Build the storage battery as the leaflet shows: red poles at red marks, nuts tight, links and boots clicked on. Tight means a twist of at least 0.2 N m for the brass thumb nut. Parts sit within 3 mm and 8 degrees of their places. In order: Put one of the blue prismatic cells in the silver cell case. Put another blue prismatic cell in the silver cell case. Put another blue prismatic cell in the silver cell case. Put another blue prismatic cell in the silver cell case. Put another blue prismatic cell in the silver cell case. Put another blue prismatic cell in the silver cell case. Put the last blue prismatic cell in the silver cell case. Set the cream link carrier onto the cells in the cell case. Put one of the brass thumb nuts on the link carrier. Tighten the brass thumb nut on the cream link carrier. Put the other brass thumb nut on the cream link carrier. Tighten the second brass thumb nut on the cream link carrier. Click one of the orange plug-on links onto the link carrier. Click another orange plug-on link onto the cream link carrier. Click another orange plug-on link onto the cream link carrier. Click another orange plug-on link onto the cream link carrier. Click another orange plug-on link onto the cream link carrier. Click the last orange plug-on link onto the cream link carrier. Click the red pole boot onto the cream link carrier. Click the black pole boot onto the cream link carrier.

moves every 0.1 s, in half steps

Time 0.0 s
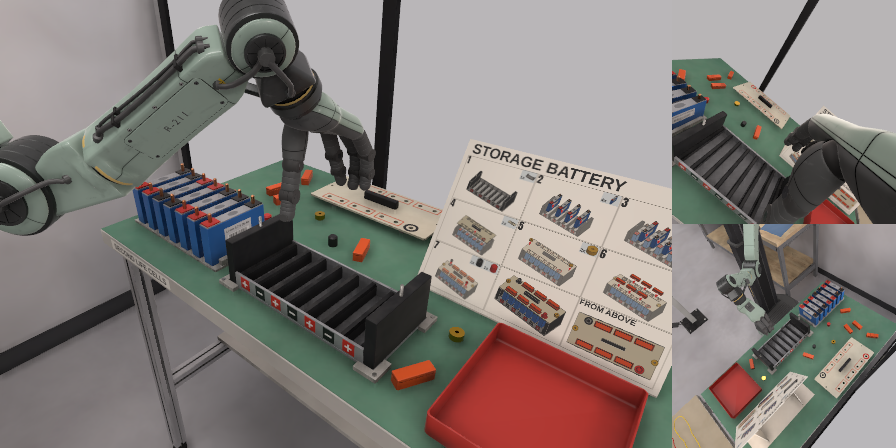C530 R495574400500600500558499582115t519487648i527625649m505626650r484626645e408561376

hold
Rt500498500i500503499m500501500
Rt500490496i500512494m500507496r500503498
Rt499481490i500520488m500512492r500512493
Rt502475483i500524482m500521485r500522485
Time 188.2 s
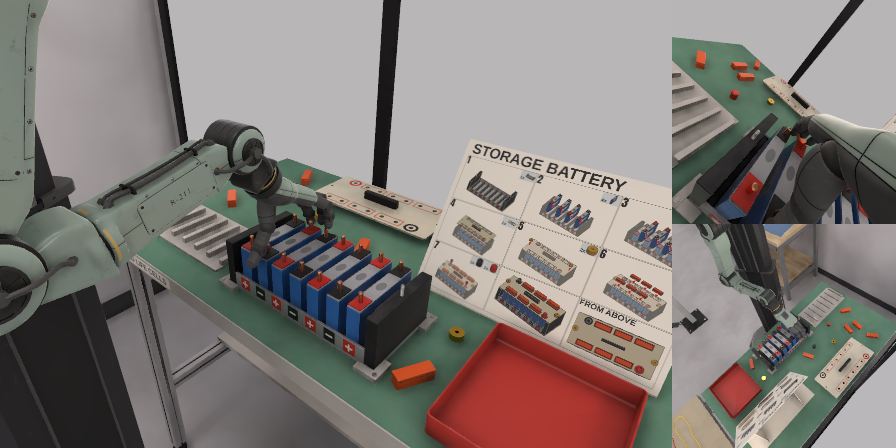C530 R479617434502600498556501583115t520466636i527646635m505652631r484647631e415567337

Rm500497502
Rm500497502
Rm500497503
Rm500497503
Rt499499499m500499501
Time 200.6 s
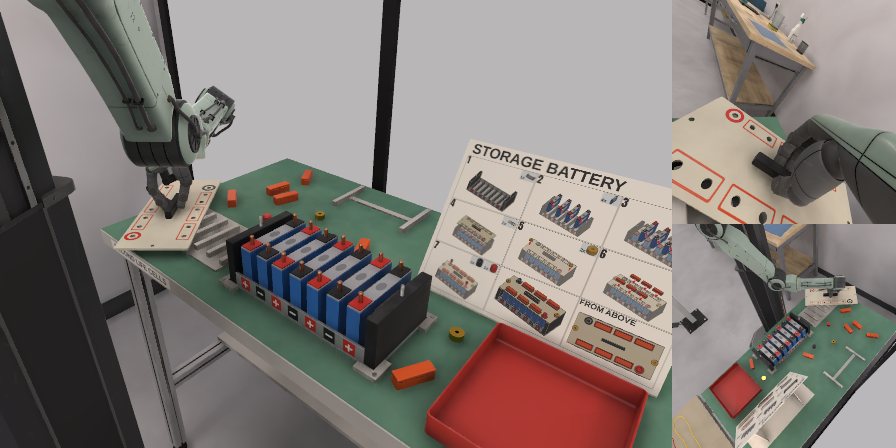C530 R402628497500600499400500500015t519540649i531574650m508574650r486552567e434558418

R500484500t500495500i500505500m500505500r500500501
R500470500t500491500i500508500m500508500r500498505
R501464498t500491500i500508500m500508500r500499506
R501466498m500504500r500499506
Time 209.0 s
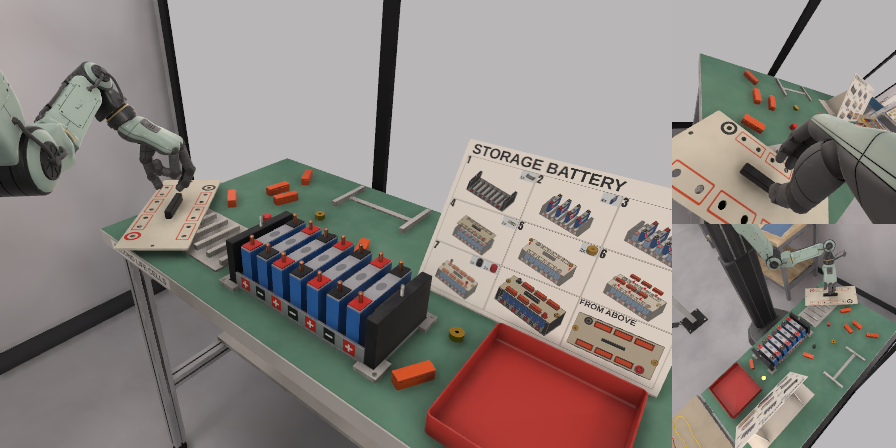C530 R404617497500600499600500503032t519530649i530581650m508582650r486549579e383566406

R502540505
R501516498503500499500
R499502497
hold
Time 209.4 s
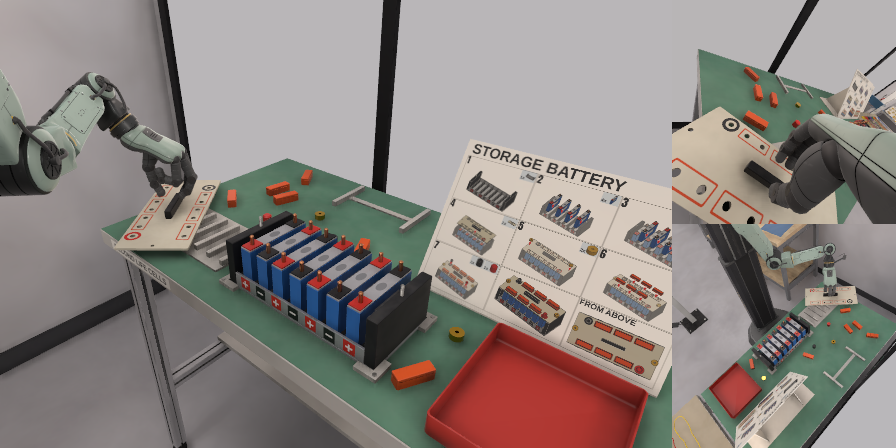C530 R404620497500600500600500502032t519530649i530581650m508582650r486549579e383566406

hold
R497516501
R497532501t500502500i500498500m500498500
R497534501t500501500i500499500m500499500
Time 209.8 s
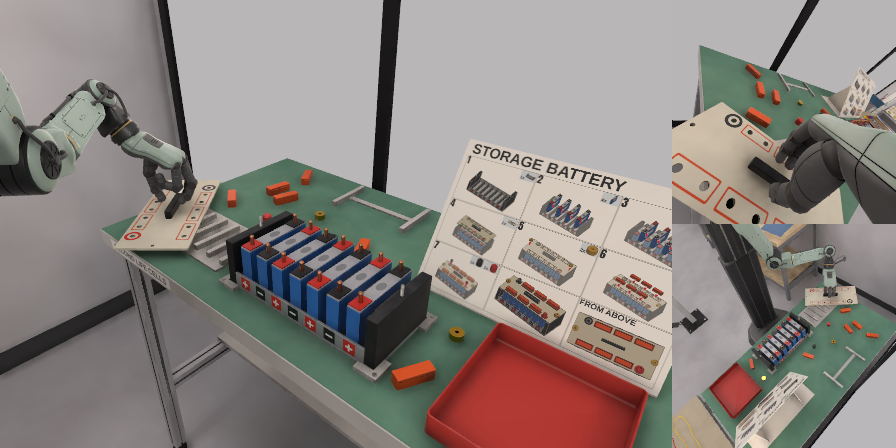C530 R404625497500600500600500503030t519531649i530580650m508581650r486549579e383566406

R496530500t501509498i500495499m500496499r500500499
R497520501500500500500t500501500i500498500m500499500r500500501
R500508500t500503500i500496500m500496500
Rt500504501i500496501m500493501
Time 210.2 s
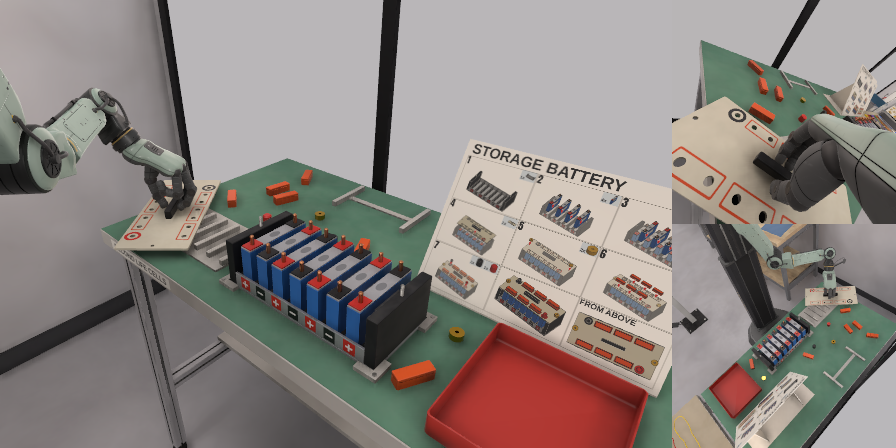C530 R403628497501600500600499502022t520535648i530576650m508577650r486549580e383566407

Rt500509500i500495500m500490500
Rt500504500i500494500m500495500
Rt500504500i500495499m500500499
R500502500t501513496i499493498m499493497r500500498
Rt503526490i498488495m499487494r500500496
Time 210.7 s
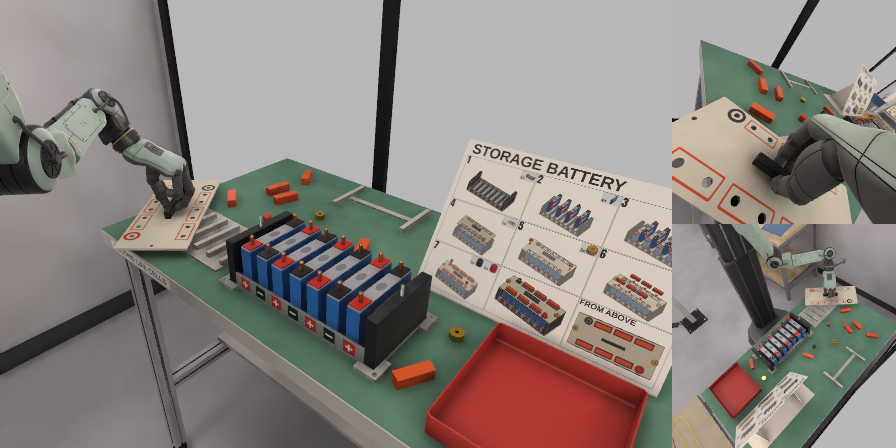C530 R404628497500600500600500502012t520541649i531571650m508572650r486549580e383566407

R500498500t503530487i498485494m499485493
R500496500t503527489i498486495m499486494r500500496
R500488500i498487495r500500497
R500480500t503526490m499487494r500500497
